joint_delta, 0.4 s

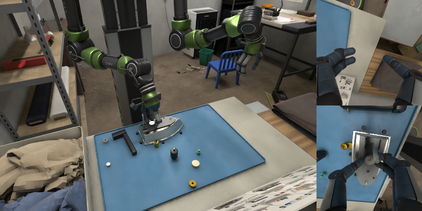R joints -34 -15 109 -15 -56 -156, 382 -43 880, 0 0 -100, -97 -25 0, 25, tips 0 -22 145, 12 21 146, -12 21 147. L joints 23 -3 121 -41 -105 -116, 380 422 1018, 0 0 -100, -20 98 0, 60, tips 0 39 137, 12 -38 138, -12 -38 138. Torso joints 749. Base. Camera 975 -220 1419, -76 26 -59, 36 93 -4

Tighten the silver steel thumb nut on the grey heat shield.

R502498502500501499475t500510498i500493498m500492498 L500499501500500500499t500500500i500501500m500501500 B500500500
